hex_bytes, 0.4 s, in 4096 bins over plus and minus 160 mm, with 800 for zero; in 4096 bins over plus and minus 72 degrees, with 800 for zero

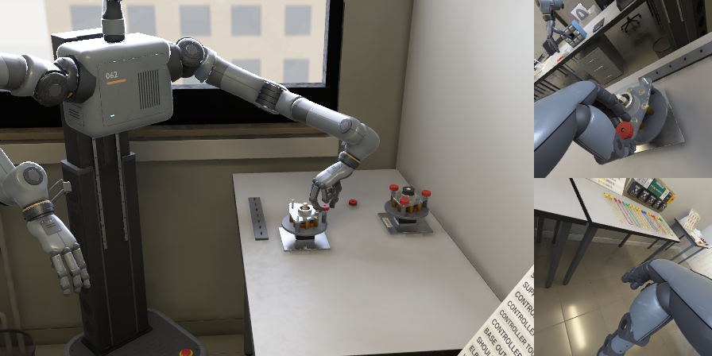R -430 725 1122, 0 100 0, 71 0 -71, 96, tips 17 -13 122, 29 106 123, 6 107 125, -18 107 121. L 181 768 1572, 1 100 0, 92 -1 39, 27, tips 16 -25 123, 25 -68 126, 6 -69 125, -13 -42 57. Base. Camera 883, 1 40 92, 100 -1 0

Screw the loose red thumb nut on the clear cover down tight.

80080080080080080000080080080080080080080080080080080080080A7F18067F4804314A2C80D81480080F7D97F48007E47FD803813878801800801
